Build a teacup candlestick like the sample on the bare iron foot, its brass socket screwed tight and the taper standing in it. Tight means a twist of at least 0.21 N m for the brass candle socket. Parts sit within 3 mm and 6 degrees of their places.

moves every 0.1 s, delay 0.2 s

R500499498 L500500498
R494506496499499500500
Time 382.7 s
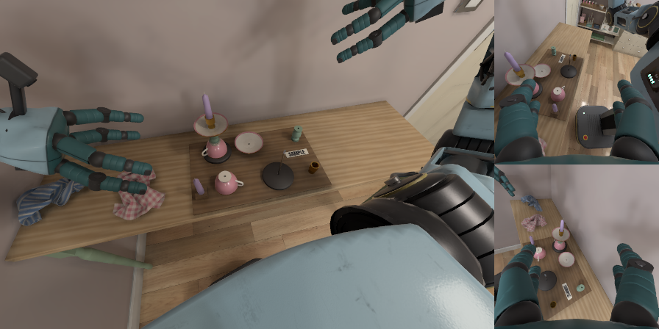C556 R542530349424555534524476594112t519434631i519566631m481566631r481434631e604568303 L455555296577556530544487411112t519566631i519434631m481434631r481566631e386577232

R486517493498497499500
R474532489497494498500
R464544486495491496500t500501500i500499500m500499500r500501500 L499499499
R457552484494488495500t500512500i500488500m500488500r500512500
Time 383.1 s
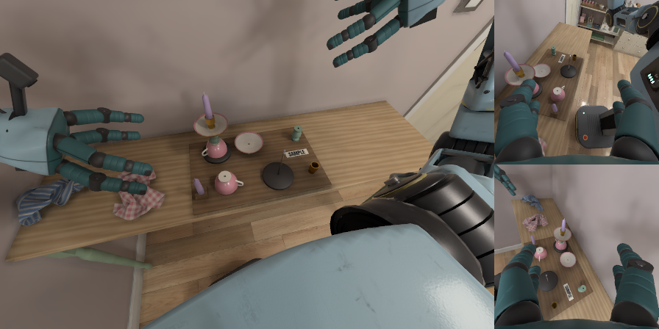C556 R540533348423555532523477594112t519434631i519566631m481566631r481434631e603570303 L456555296577556530544487411112t519566631i519434631m481434631r481566631e386577232

R455556482493487495500
R454558481493487495500t500511500i500489500m500489500r500511500
R453559480493487494500t500510499i500490499m500490499r500510499
R453559480493486493500t500511500i500489500m500489500r500510500
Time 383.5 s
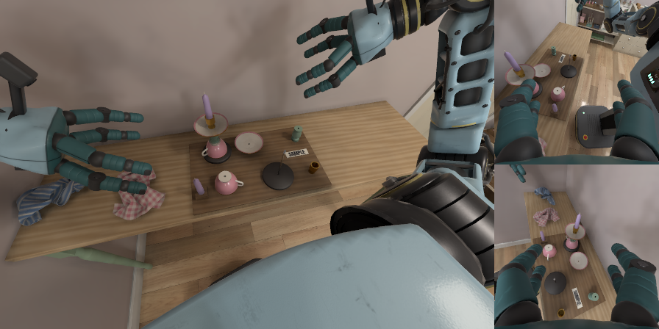C556 R527549344423561520511482598095t519445631i519556632m481556632r481444632e601577301 L455555296577556530544487411112t519566631i519434631m481434631r481566631e386577232

R453559481493486493500t500511500i500489500m500489500r500511500e502495501
R453558481494486493500t500501500i500499500m500499500r500501500
R453558481495487493500t500509500i500486500m500486500r500515500
R454559481495488493500t500504500i500496500m500496500r500504500
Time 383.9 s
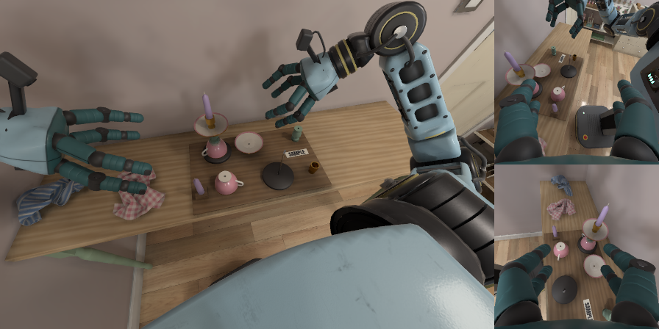C556 R513568338426567504495489599072t519457631i519545631m481545631r481455631e600580300 L455555296577556530544487411112t519566631i519434631m481434631r481566631e386577232

R454560482496489493500e483500521
R456561482497490493500t500508499i500490499m500490499r500510499e472517521
R456561483498490494500t500500499i500500499m500500499r500500499
R458561484498491494500t500499500
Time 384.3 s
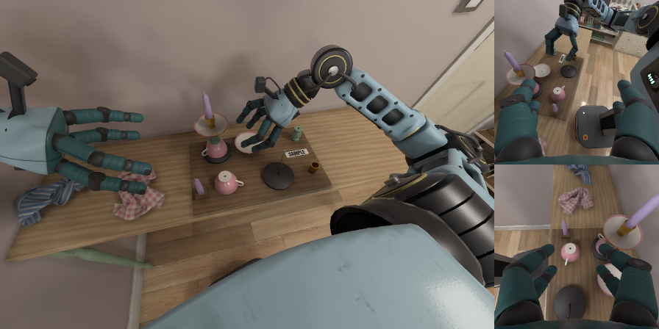C556 R498586332432573491482495598062t519461631i519539632m481539632r481461632e599575305 L455555296577556530544487411112t519566631i519434631m481434631r481566631e386577232

R461558485499492495500i500504500m500504500r500496500
R467550488499494496500
R475539490500496497500
R484526494
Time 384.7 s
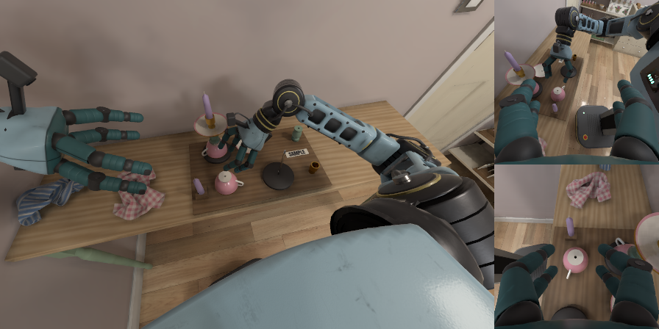C556 R485605328438576482472500596061t519461631i519538631m481538631r481462631e589585309 L456555296577556530544487411112t519566631i519434631m481434631r481566631e386577232

R491515496
R496507498
hold
R500501499
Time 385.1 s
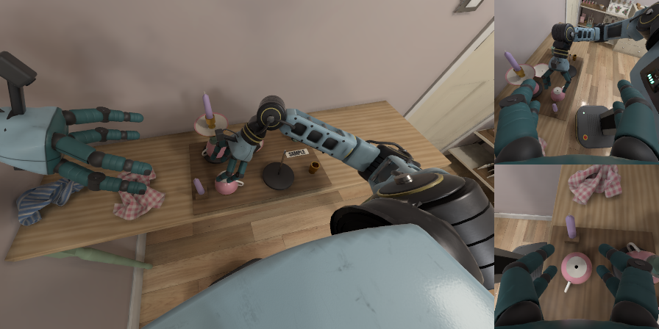C556 R480614326440577480469500595062t519461631i519539631m481539631r481461631e583590310 L456555296577556530544487411112t519566631i519434631m481434631r481566631e386577232

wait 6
R501499498
hold
hold
hold
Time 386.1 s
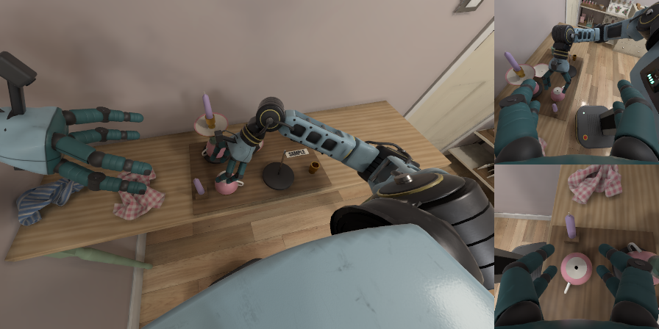C556 R480614326440578481470500595062t519461631i519539631m481539631r481461631e582591310 L455555296577556530544487411112t519566631i519434631m481434631r481566631e386577232

R500501499
R499509498
R498518498
R498523498
R498522498t500506500i500494500m500494500r500506500
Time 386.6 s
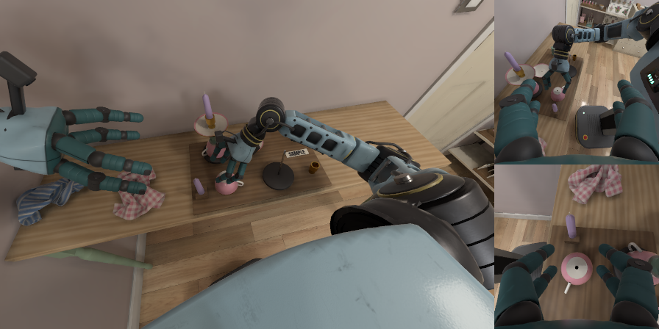C556 R480614325440578481470500595062t519461631i519539631m481539631r481461631e582591310 L455555296577556530544487411112t519566631i519434631m481434631r481566631e386577232

R498516498t500512500i500488500m500488500r500512500
R499509498t500512500i500488500m500488500r500512500
Rt500510500i500489500m500489500r500511500
Rt500508498i500487497m500487497r500513497
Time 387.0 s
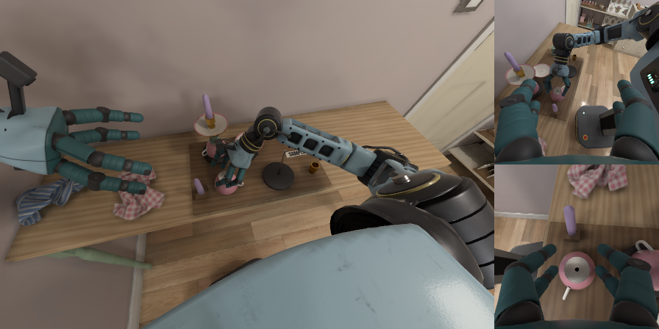C556 R479621325440577480469500595053t519466631i519535631m481535631r481465631e582592308 L455555296577556530544487411112t519566631i519434631m481434631r481566631e386577232

Rt500518494i500473490m500472490r500527490
Rt500525488i500462480m500459479r500540479
Rt500518492i500473486m500464483r500536483
Rt500488505i500517507m500497501r500502501
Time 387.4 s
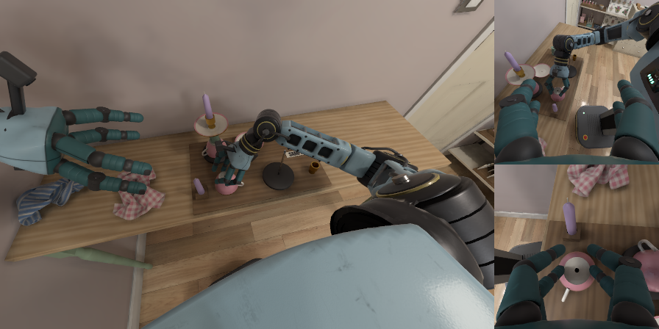C556 R479622325440578481469500595023t519480629i519518629m481526631r481474631e582593308 L456555296577556530544487411112t519566631i519434631m481434631r481566631e386577232

Rr500502501
R501497500r500503501
R505488501t500494502m500495500r500505500
R510476502500501500500m500494499r500506499
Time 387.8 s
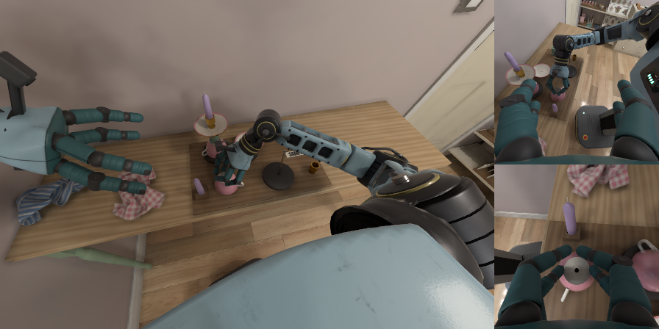C556 R479622325440578481470500595014t519482629i519512628m481527632r481473632e582593308 L456555296577556530544487411112t519566631i519434631m481434631r481566631e386577232

R517460504500503500500m500493499
R523449505500504500500r500507498
R528442507500505500500m500492498r500508498e519475505
R532440507500505500500e520472503
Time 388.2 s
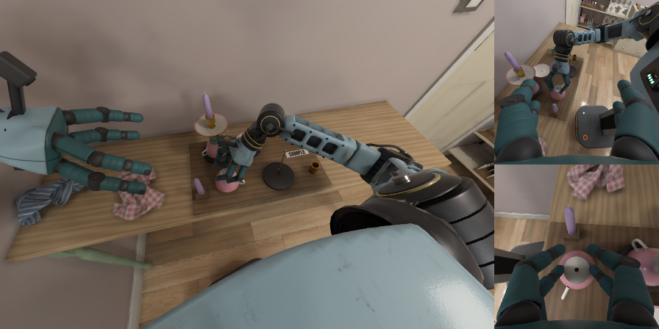C556 R481617326440578481471500596030t519477631i519523631m481527632r481473632e584590309 L456555296578556530544487411112t519566631i519434631m481434631r481566631e386577232

R535440507500505499500m500491498r500509498
R539442508500506499500
R544446508500507500500m500490497r500510497
R549451508499507500500e535465481
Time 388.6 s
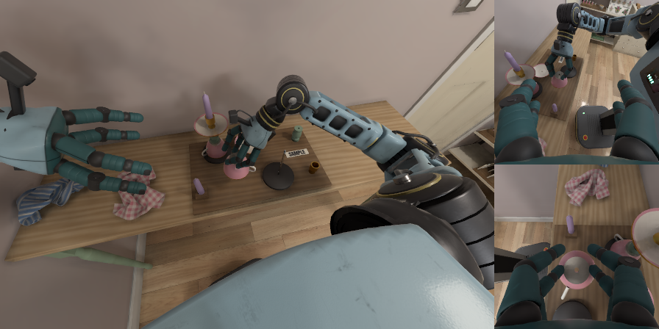C556 R490599328439578485476500597030t519477631i519523631m481526632r481473632e591581310 L455555296578556530544487411112t519566631i519434631m481434631r481566631e386577232

R554459507499507500500r500511497e529484474
R558469507500508500500m500489497e516511471
R558482506500508500500r500512497
R555495506500508499500m500488497r500513497 L500500499
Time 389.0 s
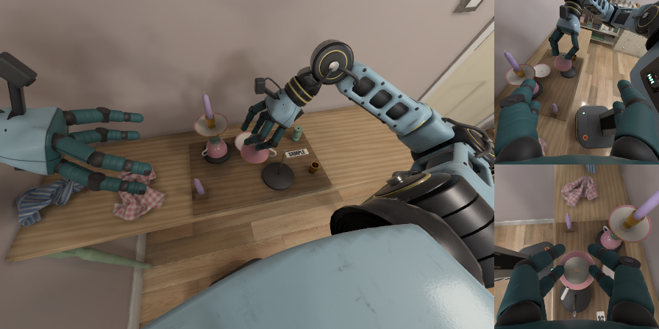C556 R505583332438577490484500599030t519477631i519523631m481526632r481473632e601571305 L455555296578556530544487411112t519566631i519434631m481434631r481566631e386577232

R541506504499507498500
R525513502499505498500m500487496r500514496
R511513500
R504509499m500486496r500515496
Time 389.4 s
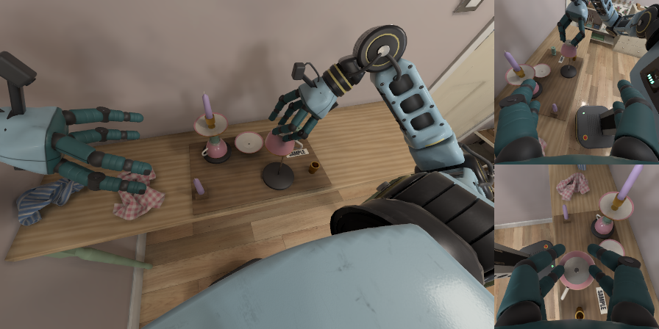C556 R521579334436577495492500600030t519477631i519523631m481526632r481474632e602582295 L455555296578556530544487411112t519566631i519434631m481434631r481566631e386577232

hold
Rr500515496
Rm500485496r500516496
hold
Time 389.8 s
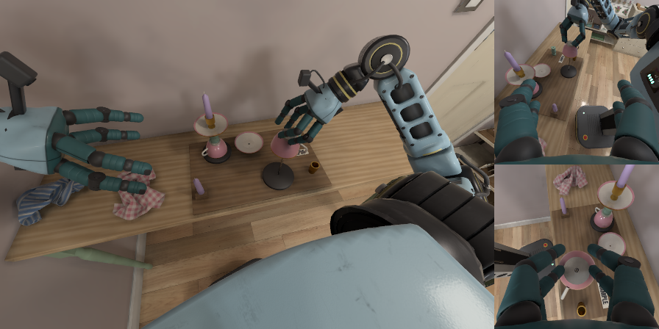C556 R524582334437578496495500600030t519477631i519523631m481526631r481474631e602585292 L455555296577556530544487411112t519566631i519434631m481434631r481566631e386577232

Rm500484496r500517495
hold
R500501499m500483495r500518495
R501511498
R501523498500500499500
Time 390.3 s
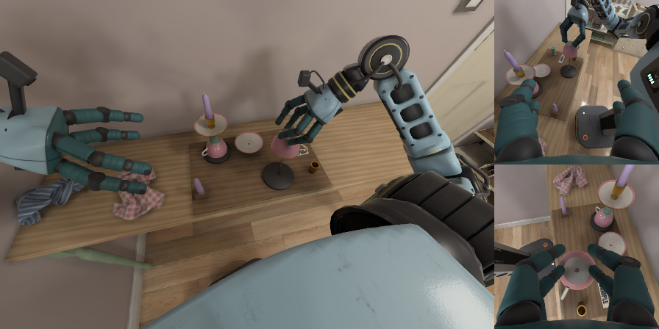C556 R524583334437578496495500600030t519477631i519523631m481526631r481474631e602585292 L455555296577556530544487411112t519566631i519434631m481434631r481566631e386577232

R501530498m500482495r500519495
R501531498r500519494
R501527498m500481495
R501523499r500520494
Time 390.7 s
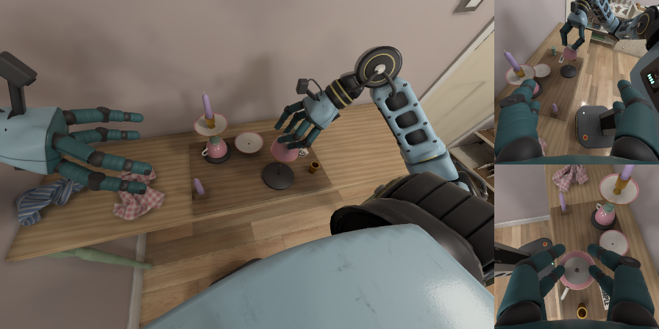C556 R524588334438578496494501600030t519477631i519523631m481526631r481474631e602587289 L455555296577556530544487411112t519566631i519434631m481434631r481566631e386577232

R500521499m500480494
R500523499
R500531498m500479494r500521493
R501539499
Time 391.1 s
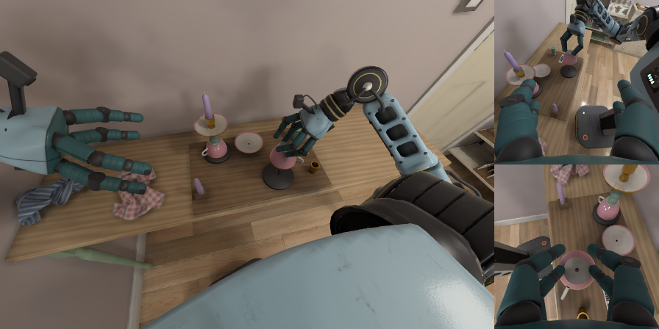C556 R524596334438578496494501600030t519477631i519523631m481526631r481474631e601591285 L455555296577556530544487411112t519566631i519434631m481434631r481566631e386577232

R501545499501500499500r500522493
R501546499m500478493
R501539498
R501530498t500494500i500507500m500484494r500517494
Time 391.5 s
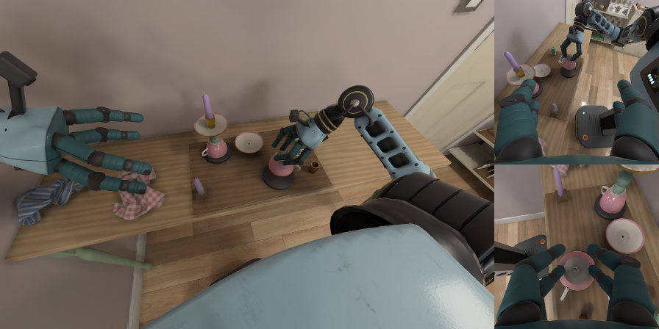C556 R524607334438578496494501600030t519477631i519523631m481526632r481474631e601594279 L455555296577556530544487411112t519566631i519434631m481434631r481566631e386577232

R500518499t500484500i500516500m500494497r500506497
R501510499m500497497r500504497
Rm500499498r500501498
Rm500501499r500499499
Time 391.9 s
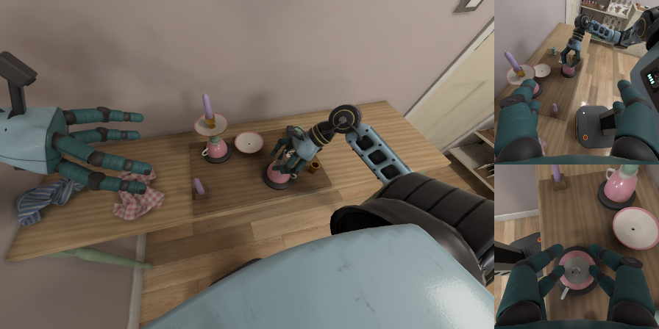C556 R524618334438579496494500600041t519471631i519528631m481526631r481474631e600596275 L455555296577556530544487411112t519566631i519434631m481434631r481566631e386577232

Rt500499500m500503500r500497500
Rm500504500r500495500
R500499499m500507501r500492501
Rm500509501r500491501
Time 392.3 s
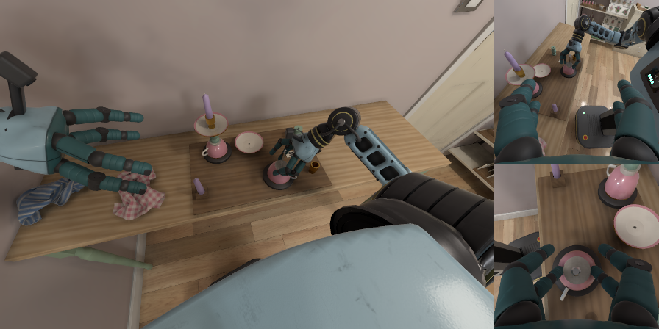C556 R525619334438579497494500600062t519461631i519539631m481529630r481472630e600596275 L455555296577556530544487411112t519566631i519434631m481434631r481566631e386577232

Rr500492501
Rm500505501
R500492499500501500500
R500480499500503500500
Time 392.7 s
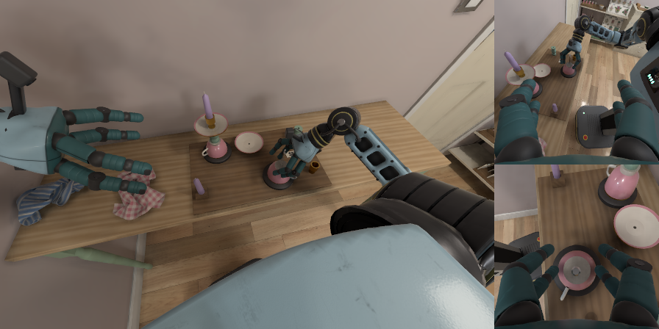C556 R525619334438579497494500600062t519461631i519539631m481536631r481464631e600596275 L455555296577556530544487411112t519566631i519434631m481434631r481566631e386577232

R500463500500506500500m500501500
R501448501500509501500
R503438504500513501500
R506434509500516501500
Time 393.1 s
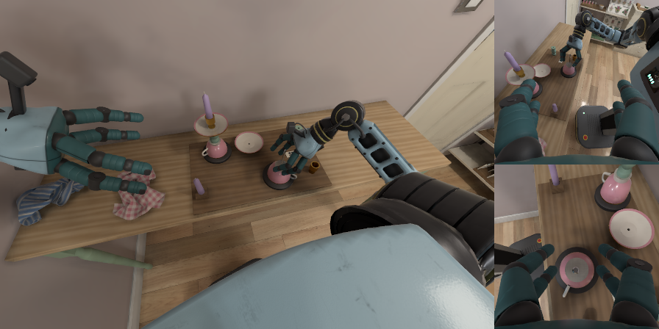C556 R524613334438579499498500600062t519461631i519539631m481539631r481462631e600595276 L455555296577556530544487411112t519566631i519434631m481434631r481566631e386577232

R511441518500519501500
R517456529500521501500
R522478539500523502500t500505500i500495500m500495500r500505500
R526501547500523502500
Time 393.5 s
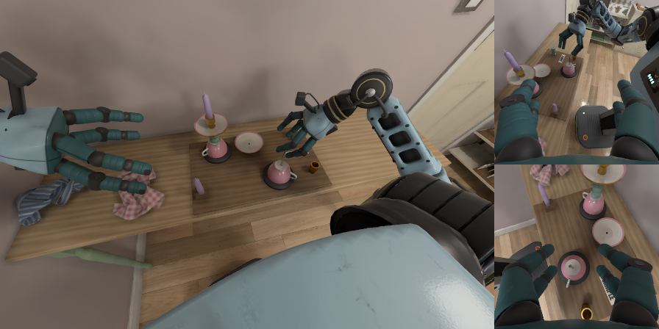C556 R527594338439578510515500599062t519461631i519539631m481539631r481461631e601592282 L455555296577556530544487411112t519566631i519434631m481434631r481566631e386577232

R528518551501523502500t500501500i500499500m500499500r500501500
R530528553501523501500t500508499i500487498m500487498r500513498
R530533553501523500500t500501500i500499500m500499500r500501500
R530535553502523500500t500509498i500488498m500488498r500512498
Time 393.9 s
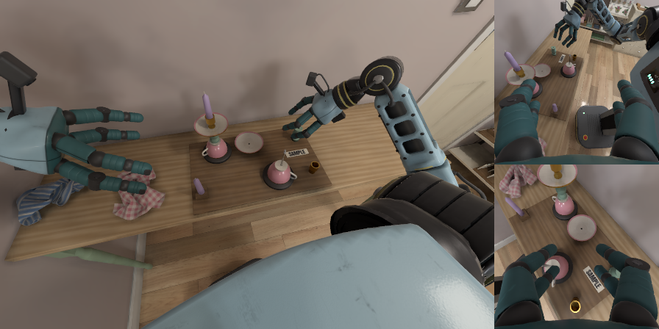C556 R534593353441577524539501592055t519464631i519535631m481536631r481465631e602590285 L455555296577556530544487411112t519566631i519434631m481434631r481566631e386577232

R529534551502522500500t500498501i500504501m500504501r500496501
R527533548502521500500t500498500
R521530539502518500500i500506501m500506501e493506505
R514526527502513500500t500498500e493507502
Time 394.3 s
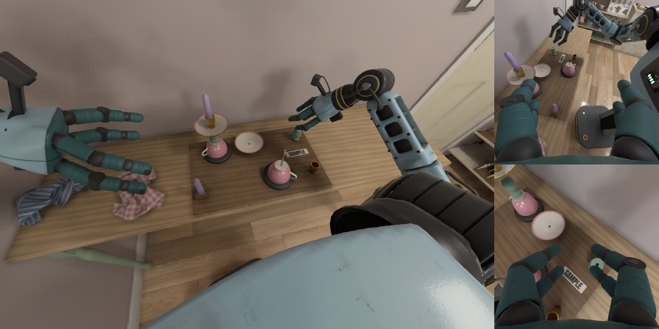C556 R543604370447576537559501581044t519469631i519529631m481529631r481471630e601591285 L455555296577556530544487411112t519566631i519434631m481434631r481566631e386577232

R507520515501509500500
R503513506501505499500
hold
hold
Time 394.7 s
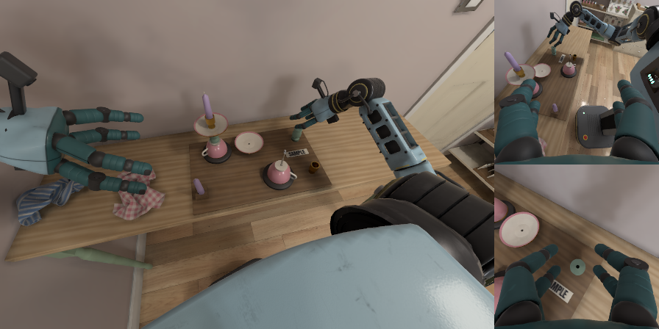C556 R548611379452576545569501572051t519466631i519533631m481534631r481467631e599593286 L455555296577556530544487411112t519566631i519434631m481434631r481566631e386577232

hold
R500500499
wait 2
R498509500
R497518501
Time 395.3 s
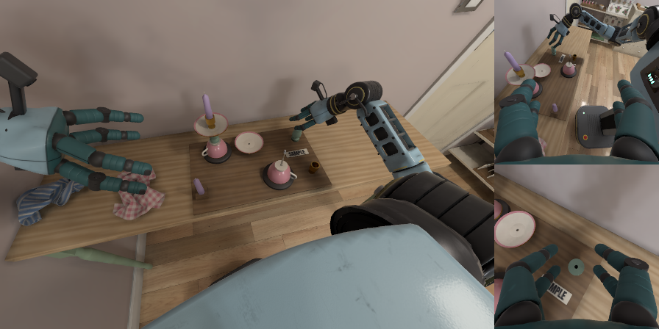C556 R548613380454576546571500571051t519466631i519534631m481534631r481467631e599593285 L455555296577556530544487411112t519566631i519434631m481434631r481566631e386577232

R496523502
R496522502t500506500i500494500m500494500r500506500
R498516501t500512500i500488500m500488500r500512500
Rt500512500i500488500m500488500r500512500
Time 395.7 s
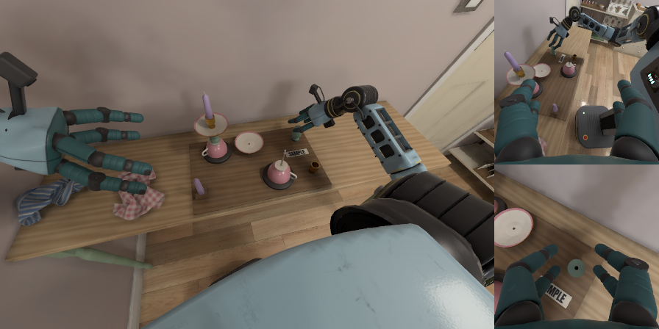C556 R548617380454576546571500571051t519466631i519534631m481534631r481467631e598594285 L455555296577556530544487411112t519566631i519434631m481434631r481566631e386577232

R500504499t500511500i500488500m500488500r500511500
Rt500508498i500487497m500487497r500513497
Rt500517493i500473488m500473488r500528488
Rt500524487i500464477m500461476r500540476
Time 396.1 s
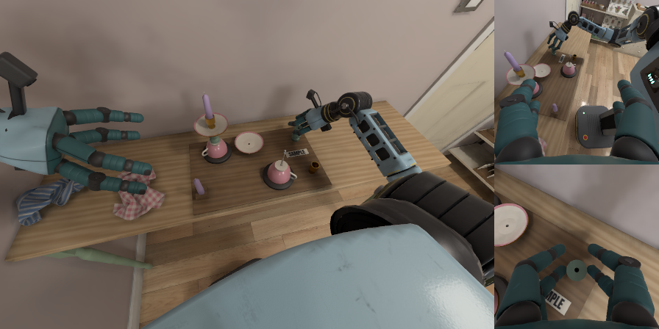C556 R547621381454576546571500571028t519478631i519522631m481523632r481477631e597595285 L455555296577556530544487411112t519566631i519434631m481434631r481566631e386577232

Rt500517491i500474484m500465480r500536480
Rt500490505i500515507m500498500r500503500
Rm500498501r500504500
Rm500497501
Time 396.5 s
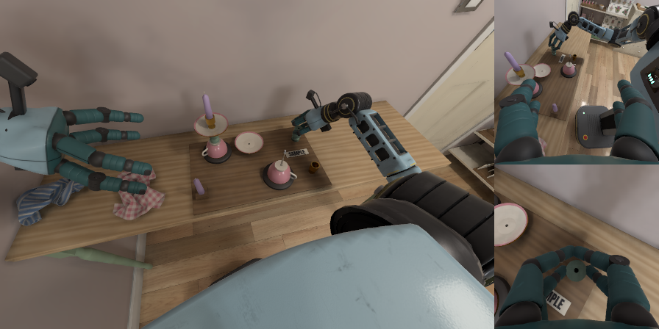C556 R547622381454576546571500571000t519492625i519502623m481520631r481479631e597595285 L455555296577556530544487411112t519566631i519434631m481434631r481566631e386577232

R499499498m500495500r500506499
Rm500493499r500507499
Rr500508499
Rm500492498r500508498
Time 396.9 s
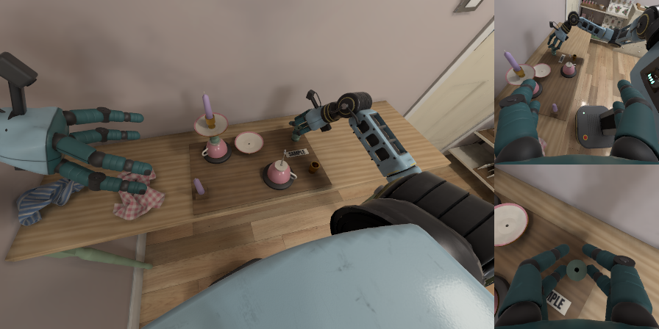C556 R547621381454576546571500571017t519483631i519516630m481522632r481478632e597595285 L455555296577556530544487411112t519566631i519434631m481434631r481566631e386577232

Rm500491498r500509498
Rm500490497
Rm500489497r500510497
hold
R502493497500499500500m500488496r500511496
R506481492500496500500m500487496
R510466484500492500500r500512496
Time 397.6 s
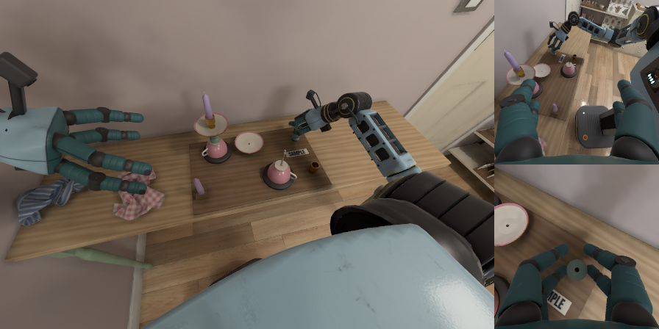C556 R547621381454576546571500571019t519482631i519517631m481522632r481479632e597595285 L455555296577556530544487411112t519566631i519434631m481434631r481566631e386577232

R512452476500488500500m500486496r500513496e509491495
R508445467500484500500
R499443461500480500500m500485495r500514495
R488447455500477500500r500515495
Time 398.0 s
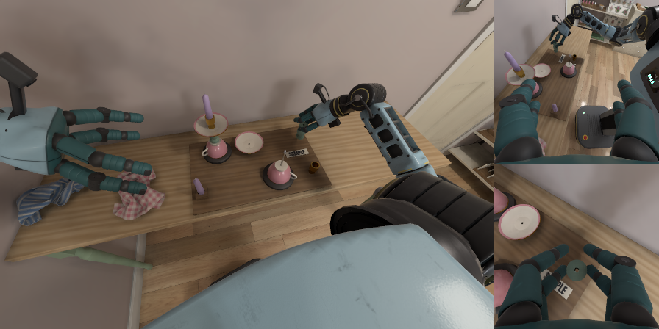C556 R550611376450576542565500576020t519482631i519518631m481521632r481479632e600593283 L455555296577556530544487411112t519566631i519434631m481434631r481566631e386577232

R477454452500475500500m500484495
R469460450500474500500m500484494r500516494
R464464450500473500500m500483494
R462466449499473500500r500517494
